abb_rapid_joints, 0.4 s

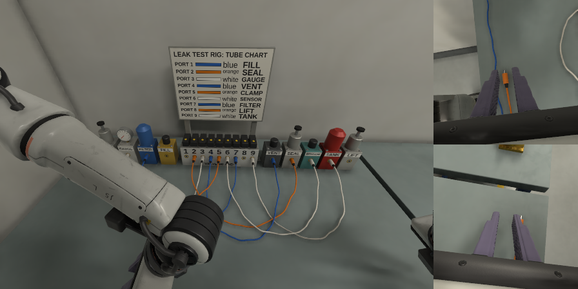R joints 107 87 -127 136 -125 102 -38, 281 -482 59, -1 -55 -84, -100 2 0, 24. L joints 105 12 -115 126 -81 96 16, 280 167 80, 4 54 -84, 100 -7 0, 24. Torso joints 384. Base. Head 0 38. Camera 156 0 516, 79 0 -62, 0 -100 0
T_ROB_R: MoveAbsJ [106.9,87.1,-127.2,135.7,-124.9,101.6,-38.0], vmax, fine, tool0;
T_ROB_R: g_MoveTo 24.1;
T_ROB_L: MoveAbsJ [104.9,11.5,-114.9,125.8,-81.1,95.7,15.6], vmax, fine, tool0;
T_ROB_L: g_MoveTo 24.1;
Set_torso [384.2];
Set_base [0.0,0.0,0.0];
Set_head [-0.1,38.1];

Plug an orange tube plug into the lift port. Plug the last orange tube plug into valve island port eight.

T_ROB_R: MoveAbsJ [103.5,91.8,-128.7,140.4,-129.6,101.7,-35.3], vmax, fine, tool0;
T_ROB_L: MoveAbsJ [100.6,10.0,-118.8,123.7,-85.6,93.3,17.6], vmax, fine, tool0;
Set_base [-0.1,0.0,0.0];
Set_head [0.0,38.1];
